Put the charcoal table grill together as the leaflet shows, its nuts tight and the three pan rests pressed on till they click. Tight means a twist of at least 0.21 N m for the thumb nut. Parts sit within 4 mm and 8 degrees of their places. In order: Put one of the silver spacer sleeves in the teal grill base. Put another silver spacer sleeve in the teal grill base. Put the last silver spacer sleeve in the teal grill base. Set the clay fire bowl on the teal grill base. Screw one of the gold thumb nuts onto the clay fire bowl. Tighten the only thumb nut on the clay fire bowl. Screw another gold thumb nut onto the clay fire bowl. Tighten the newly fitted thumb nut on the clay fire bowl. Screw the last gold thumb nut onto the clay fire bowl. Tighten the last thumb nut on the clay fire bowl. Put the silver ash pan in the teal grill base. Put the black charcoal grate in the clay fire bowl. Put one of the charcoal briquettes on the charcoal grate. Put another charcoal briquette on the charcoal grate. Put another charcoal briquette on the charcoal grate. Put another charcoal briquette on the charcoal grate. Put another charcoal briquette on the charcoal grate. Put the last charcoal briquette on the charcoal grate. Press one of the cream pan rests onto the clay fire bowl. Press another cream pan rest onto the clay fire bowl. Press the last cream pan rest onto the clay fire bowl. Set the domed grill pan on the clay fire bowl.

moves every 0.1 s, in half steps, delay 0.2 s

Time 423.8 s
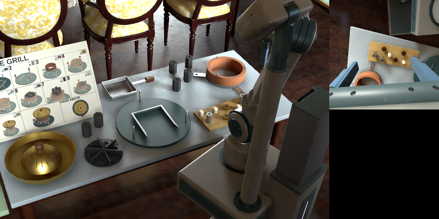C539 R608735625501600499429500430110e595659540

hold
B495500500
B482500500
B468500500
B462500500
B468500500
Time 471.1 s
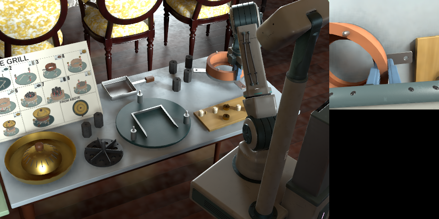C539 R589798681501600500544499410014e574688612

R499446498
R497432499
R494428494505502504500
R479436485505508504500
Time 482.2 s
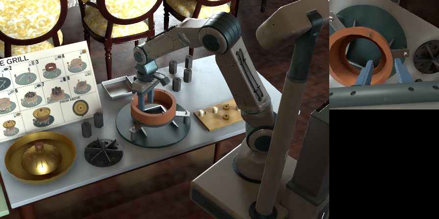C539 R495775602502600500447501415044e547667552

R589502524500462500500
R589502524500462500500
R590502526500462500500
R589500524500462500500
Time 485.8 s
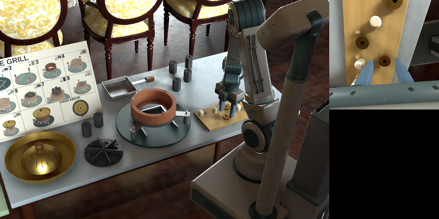C539 R573801623501600501565500424044e568666579

R502514499
hold
hold
hold
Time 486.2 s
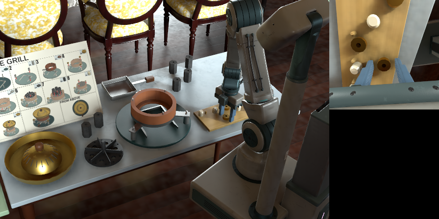C539 R573805622501600501565500424044e567668583

R500500500500500500460
R500500500500500500460
R500500500500500500474
hold
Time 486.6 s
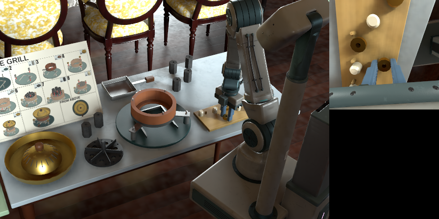C539 R573805622501600501565500424026e567668583

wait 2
R500490500
R500476500
R500452500
R500432500500498500500
R500414500500486500500
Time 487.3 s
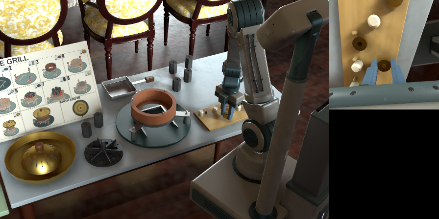C539 R573802622501600501565500424026e568667581

R499406498500474500500
R490404495500466500500
R475412490500464500500
R447440479500464500500
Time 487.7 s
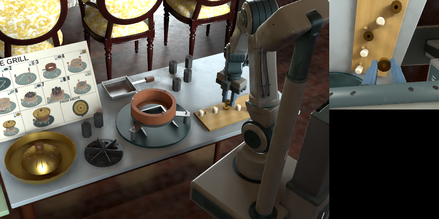C539 R573784622501600502574501433026e576660566

R421470472499466498500
R406490467499466498500
R405498465498464501500
R404498464499464503500
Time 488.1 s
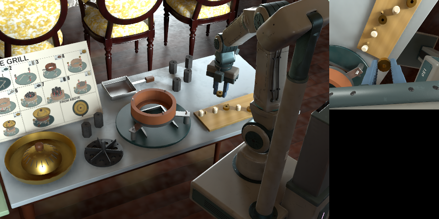C539 R560773618501600502589500454026e583658554

R403498467499464503500
R405500465500464500500
R406502467500464500500
R406502467500466500500
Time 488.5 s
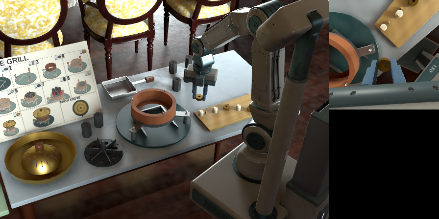C539 R540773611500600502598500479026e579658554

R405500465498466501500
R405500465498464501500
R404500468499464503500e449512501
R404502468501464502500
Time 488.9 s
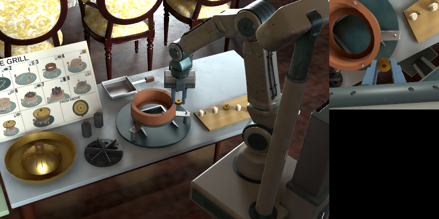C539 R520773603500600501600500504026e571659556

R403502467500464500500
R405502465500466500500
R406504467498466501500
R413518467501466502500
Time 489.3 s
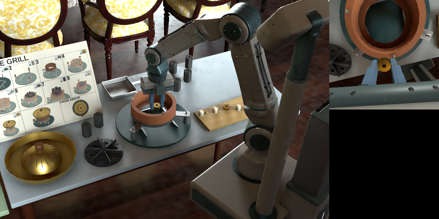C539 R500773597500600501595500530026e560662556

R425538471501468502500
R453558482500480500500
R481566496498492501500
R497554502
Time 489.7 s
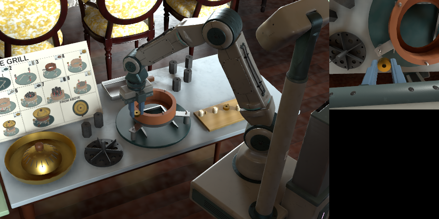C539 R483779590499600501586500551026e548667558

R504534502
R503514501
hold
hold
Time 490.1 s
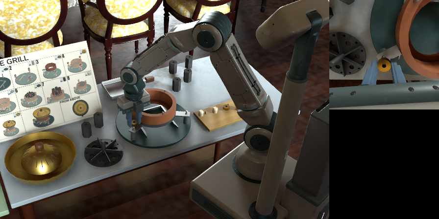C539 R482789590499600501585500553026e541672561

R500500500
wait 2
R497502499
hold
R496504500
hold
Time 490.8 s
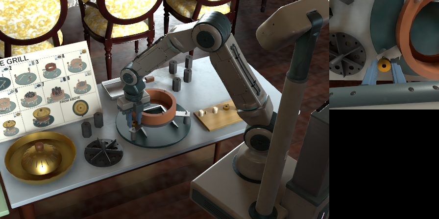C539 R481789590499600501585500552026e541672561

hold
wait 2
R503500501
R503502501
R501504502
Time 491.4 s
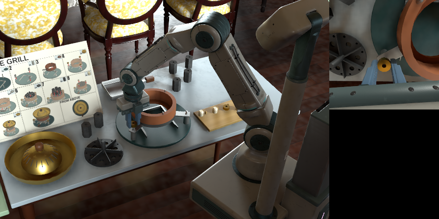C539 R481790590499600501585501552026e540672561

R500504500
hold
R500502500
hold
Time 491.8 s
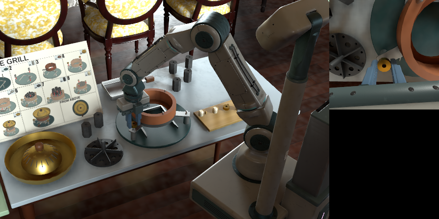C539 R481790590499600501585501552026e540672562

R500500500
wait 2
R500500500
R500502500500504500500
R500502500500530500500e493502485
R500500500500558500500
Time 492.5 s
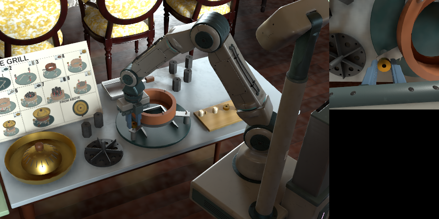C539 R481791590499600501585500552026e540673562

R500500500500584500500
R500500500500598500500
R500500500500604500500
R500498500500604500500e484504467
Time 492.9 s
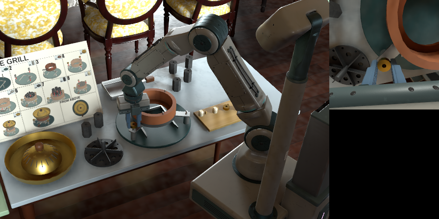C539 R481791590499600501598501518026e538673558

R500500500500606500500
R500500500500606500500
R500502500500606500500
R500500500500604500500e484510467
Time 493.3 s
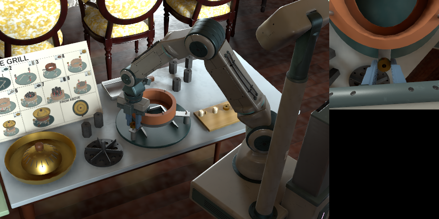C539 R482791590500600501589501454026e535674552

R500500500500604500500
R500498500500606500500
R500500500500606500500
R498500501500606500500e481514462
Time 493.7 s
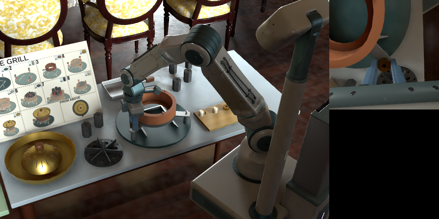C539 R482791590501600501523501403026e532676546

R498500501500606500500
R498500501501604502500
R501502502501604502500e482520464
R500500500501606502500
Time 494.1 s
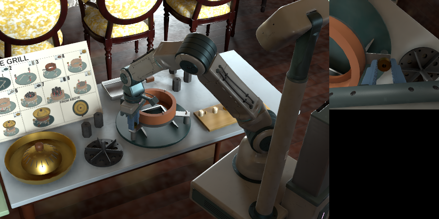C539 R482791590501600500449501414026e528679539

R500500500500606500500
R500500500500606500500e478526464
R500500500500606500500
R500500500500604500500
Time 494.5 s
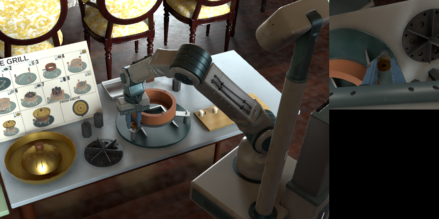C539 R481791590500600500404500473025e525683532

R500500500499604503500e479532466
R500502500499606503500
R500500500500606500500
R500500500500606500500
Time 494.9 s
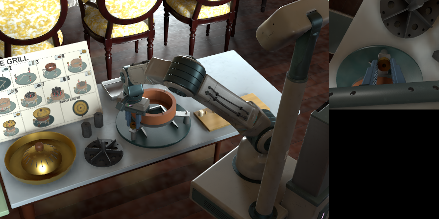C539 R481791590500600499412500547025e520689525

R500500500500606500500e481536470
R500500500500604500500
R500500500500592500500
R499500503501576502500e488530481
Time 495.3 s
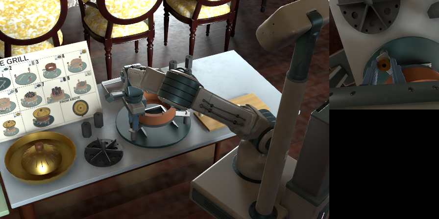C539 R481791590499600500469500595025e516696518

R498500501501544502500
R498500501500516500500
hold
hold
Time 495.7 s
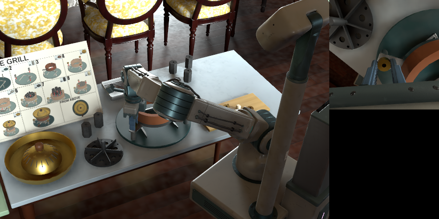C539 R481791590499600501522500598025e514701514

R498500501500500500514
R498500501500500500511
hold
R503500501
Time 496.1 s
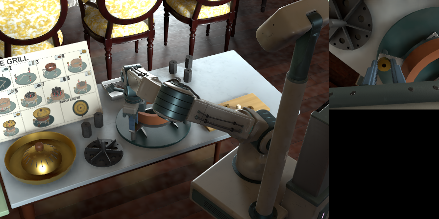C539 R481791590499600500523500597037e514702514

R503500501501494502500
R502500499500470500500
R499500498500442500500
R500500500500416500500e512472519
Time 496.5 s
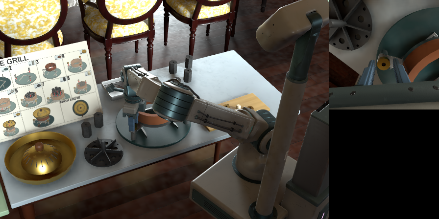C539 R481791590499600500522500598036e514701514

R501500502500402500500
R501500502500396500500
R501498502500396500500e520466528
R500498500500396500500
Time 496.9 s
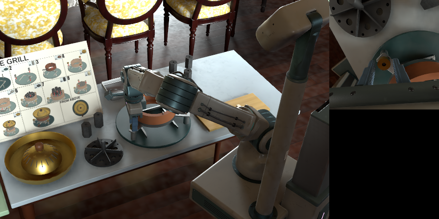C539 R481791590499600500468500595036e516696518

R499500498502394499500
R500500500500394500500
R503500501500394500500e518472532
R501500502500396500500
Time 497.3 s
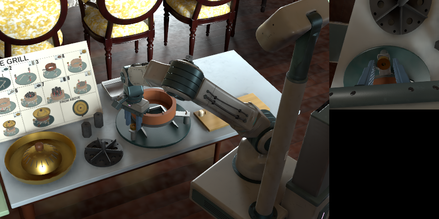C539 R481791590499600499417500555036e520689525

R500500500502396499500
R500498500500396500500
R500498500500394500500e519480533
R500500500500394500500
